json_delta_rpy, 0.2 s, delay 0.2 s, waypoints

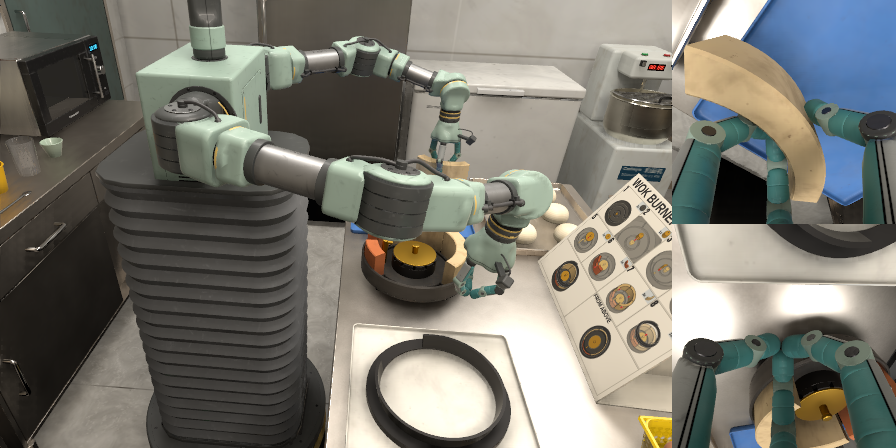R 563 -187 100, -18 9 -98, -88 43 21, 2, tips 0 -12 142, 7 3 141, -7 3 142. L 583 415 90, 0 -3 -100, -31 -95 3, 18, tips 0 27 146, 6 -11 140, -5 -11 140. Base. Camera 334 -914 688, -5 85 -53, 100 7 3

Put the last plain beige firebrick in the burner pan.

{"right": {"position": {"x": -0.1, "y": 0.3, "z": 0.3}, "grip": 0.17, "thumb": {"thumb_x": 0.0, "thumb_y": -8.1, "thumb_z": 3.8}, "index": {"index_x": 10.5, "index_y": 6.7, "index_z": 4.7}, "middle": {"middle_x": -10.5, "middle_y": 6.7, "middle_z": 4.7}}, "left": {"position": {"x": 0.2, "y": 0.7, "z": 2.2}, "grip": 0.02, "thumb": {"thumb_x": 0.0, "thumb_y": -28.0, "thumb_z": -13.8}, "index": {"index_x": -15.1, "index_y": 15.7, "index_z": -13.4}, "middle": {"middle_x": 14.7, "middle_y": 16.0, "middle_z": -13.0}}, "base": {"forward": 0.3, "left": 0.8, "turn_left": 0.0}}
